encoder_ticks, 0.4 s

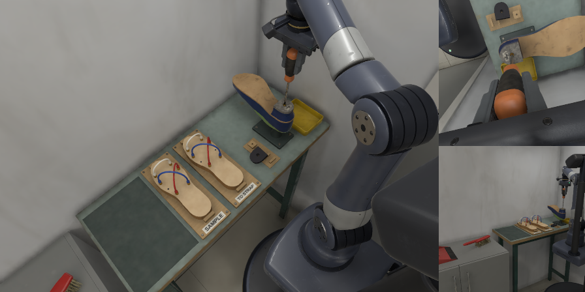R joints 29 11 64 1 105 -119, 387 -180 330, 1 2 -100, 100 -1 1, 29. Torso joints 427. Base. Camera 56 363 884, 43 -35 -83, -70 -71 -7
2383,2173,2777,2061,3241,697,29,427,0,0,2048

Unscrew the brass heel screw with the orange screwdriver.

2384,2175,2766,2060,3249,698,0,427,0,0,2048
